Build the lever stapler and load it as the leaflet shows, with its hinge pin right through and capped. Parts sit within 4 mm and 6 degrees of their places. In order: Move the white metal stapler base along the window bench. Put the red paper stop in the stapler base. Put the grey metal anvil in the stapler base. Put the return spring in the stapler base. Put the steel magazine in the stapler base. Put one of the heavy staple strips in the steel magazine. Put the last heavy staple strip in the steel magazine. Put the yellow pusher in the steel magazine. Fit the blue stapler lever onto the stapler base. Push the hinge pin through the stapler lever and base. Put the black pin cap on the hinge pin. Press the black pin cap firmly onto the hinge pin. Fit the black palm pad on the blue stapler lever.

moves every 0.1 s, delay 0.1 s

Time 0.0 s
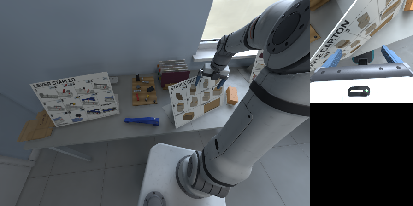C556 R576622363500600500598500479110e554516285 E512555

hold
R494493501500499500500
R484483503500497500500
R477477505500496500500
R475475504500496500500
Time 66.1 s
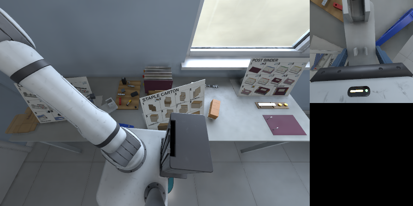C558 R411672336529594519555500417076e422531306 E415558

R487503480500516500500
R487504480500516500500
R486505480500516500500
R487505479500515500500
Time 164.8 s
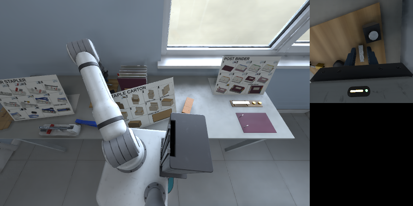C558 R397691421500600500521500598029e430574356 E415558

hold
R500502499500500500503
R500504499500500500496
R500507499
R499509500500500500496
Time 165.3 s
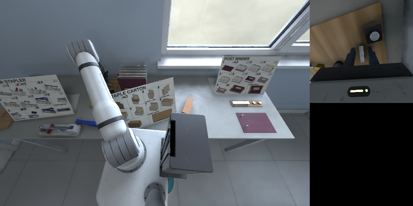C558 R397693421500600500521500598025e430575357 E415558

R499508500500500500497
R499506500
R500503500500500500496
hold
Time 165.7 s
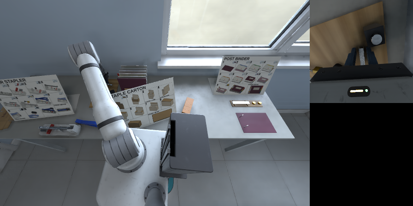C558 R397695421500600500521500598022e429577357 E415558

hold
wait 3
R500500500500500500496
hold
hold
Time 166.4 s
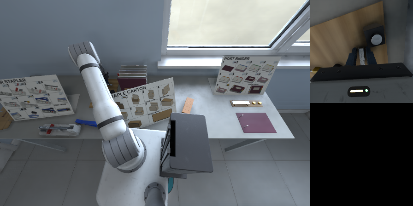C558 R397695421500600500521500598020e429577357 E415558

hold
R500499500500500500496
hold
R500500500500500500496
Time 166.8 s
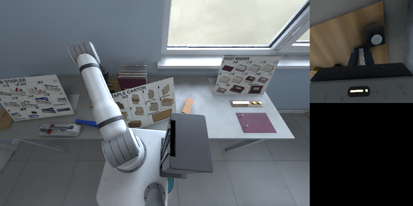C558 R397695421500600500521500598013e429577357 E415558

hold
R500500500500500500497
hold
R500500500500500500497
hold
R500500500500500500497
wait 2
R501494500
R501487498
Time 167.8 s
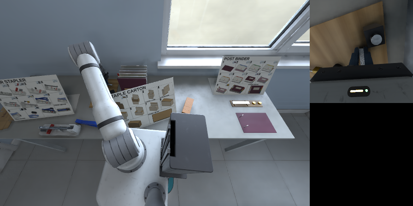C558 R397695421500600500521500598012e429576357 E415558

R498479494
R494476487
R488478477
R485482469
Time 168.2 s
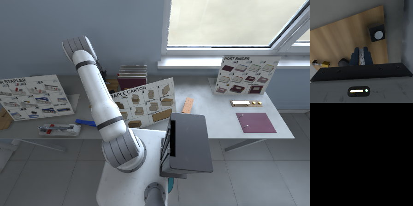C558 R394685413500600500521500598012e428567352 E415558

R483485465
R483486465
R483487463
R483487462
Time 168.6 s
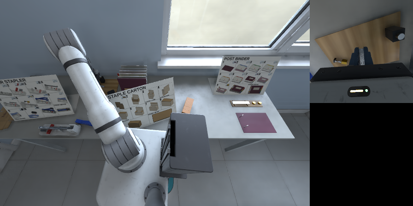C558 R386679398500600500521500598012e425557343 E415558

R483490462500499500500
R482493462500498500500
R482495461499497500500
R481495460499496500500
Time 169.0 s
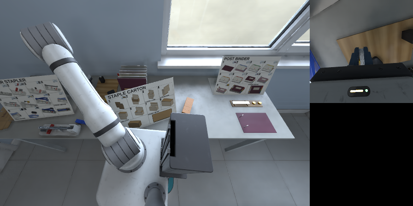C558 R379676383500600501518499598012e421550334 E415558

R481496461500496500500
R480497462500496500500
R480498462499496500500
R482499461499496500500
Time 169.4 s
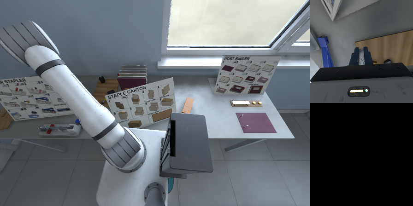C558 R371675367500600500512500599012e416546325 E415558

R482497461500496500500
R480495462500496501500
R480496463499496501500
R480498465499496500500
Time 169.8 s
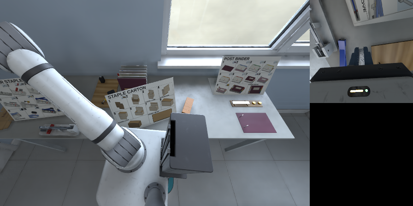C558 R361673348500600500505500600012e411543316 E415558

R478498466500497500500
R476498466500498500500
R473500469
R470502472
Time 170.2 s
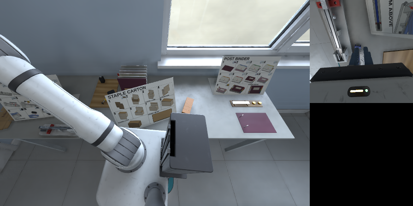C558 R352673336500600501503499600012e406544307 E415558

R469502472
R470502472
R472502475
R475504479
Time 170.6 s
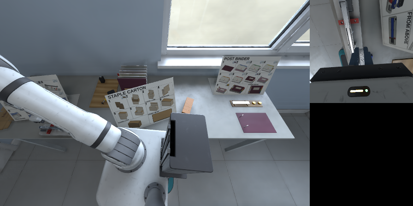C558 R339674324500600500503500600012e399548301 E415558

R480507484
R486511489
R491512494
R494512496
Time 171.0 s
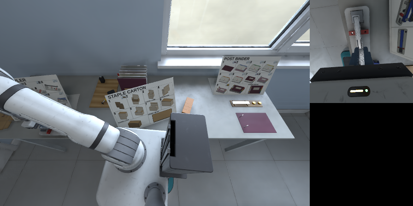C558 R332678319500600500503500600012e394553299 E415558

R496509498
R497506499
hold
hold
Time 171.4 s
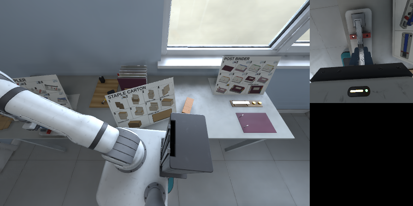C558 R331681319500600500503500600012e392555299 E415558

hold
R500501500500499500500
hold
R501502499
R501502499
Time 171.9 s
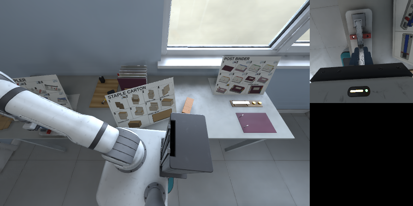C558 R331682318500600500502500600012e392556299 E415558

R501502499
hold
R500501500
hold
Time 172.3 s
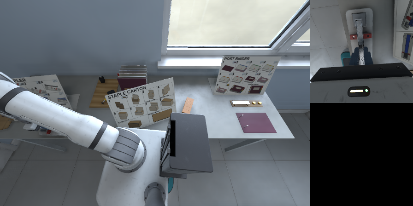C558 R331682318500600500502500600012e392556299 E415558

hold
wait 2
R500501500
R500502500
R500503500
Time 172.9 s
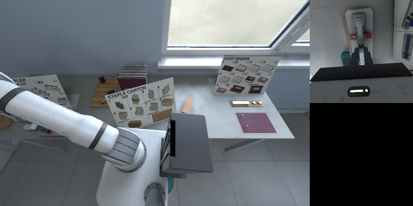C558 R331683318500600500502500600012e392556299 E415558

R500504500
R500504500
R500503501
R499501501
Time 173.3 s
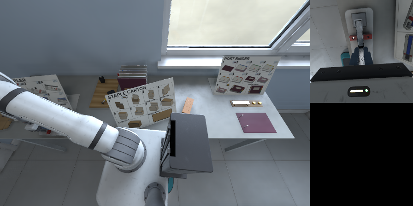C558 R331685318500600500502500600012e391558299 E415558

R499500500
R498500499
hold
hold
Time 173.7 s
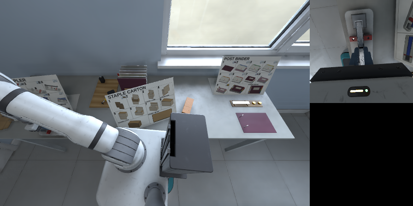C558 R330685318500600500502500600012e391558299 E415558

hold
R501500500500500500514
hold
hold
hold
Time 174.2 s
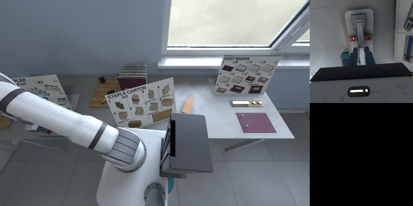C558 R330685318500600500502500600026e391558299 E415558

hold
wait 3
R500498500
R500495500
R501492500
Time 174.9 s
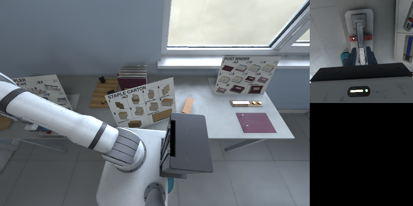C558 R330684318500600500502500600026e391557299 E415558

R503489500500500500504
R508487500
R513486500500500500503
R517485500
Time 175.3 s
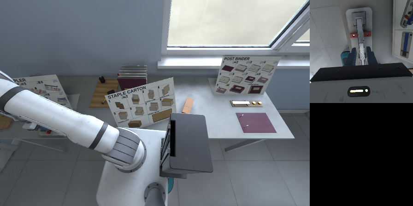C558 R333679318500600500502500600030e394553298 E415558

R517485501
R513488501
R508492501
hold
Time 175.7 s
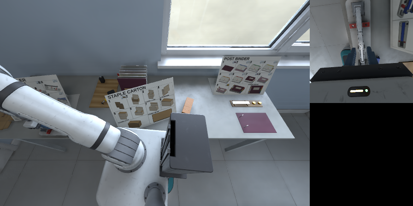C558 R339674318500600500502500600029e399547298 E415558

R501499500
hold
hold
R505499504500502500500
R511498509500505500500
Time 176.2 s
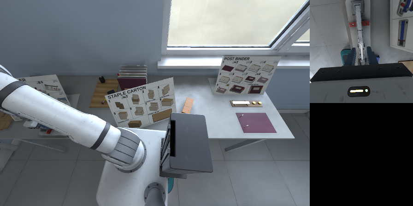C558 R341673320500600500504500600029e400546298 E415558

R520497517500510500500
R528496523500514500500
R534496527500516500500
R536497528500517500500
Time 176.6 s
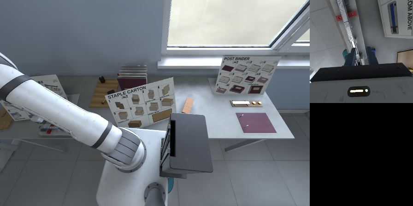C558 R351672328500600500522500598029e406542303 E415558

R535498527500517500500
R531498525500517500500
R524498521500518499500
R519499518500518499500
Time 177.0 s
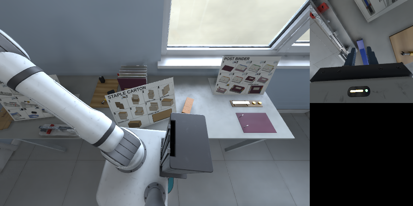C558 R365671340500600500550500587029e412539309 E415558

R516501515500518500500
R515502515500518500500
R515502515500518500500
R515503514500518499500
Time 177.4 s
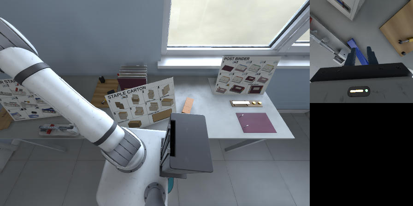C558 R371672345500600500569501573029e416538313 E415558

R515503514500518499500
R514503515501518500500
R514502514501519500500
R514501513500519500500
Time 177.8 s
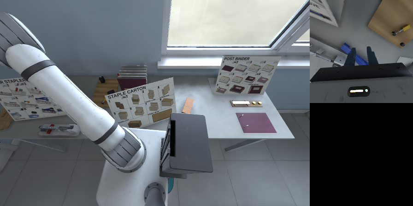C558 R378673352500600500588500548029e418539317 E415558

R513500513500518500500
R513500513500518500500
R513500512500518500500
R514501513500518500500
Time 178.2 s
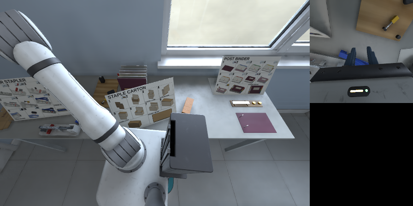C558 R383674357500600500597500525029e422538320 E415558

R515503515500518500500
R517505518500518500500
R517506520500518500500
R518506521500518500500
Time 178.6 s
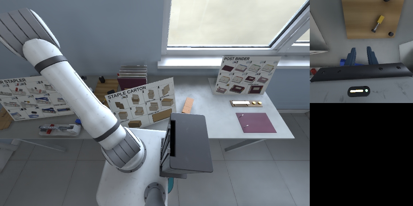C558 R390675364500600499600500498029e425540325 E415558

R518507521500518499500
R519507521500518499500
R519507521500519500500
R518508520501518500500
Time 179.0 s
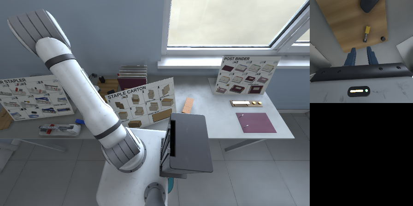C558 R398678373500600499596500471029e429542332 E415558

R515509518501516500500
R512510515500513500500
R508512509500508500500
R505514504500504500500
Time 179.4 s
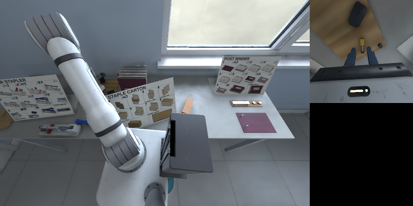C558 R403683379500600499588500453029e430546337 E415558

R502515502
R501514501
R500510500
R500506500
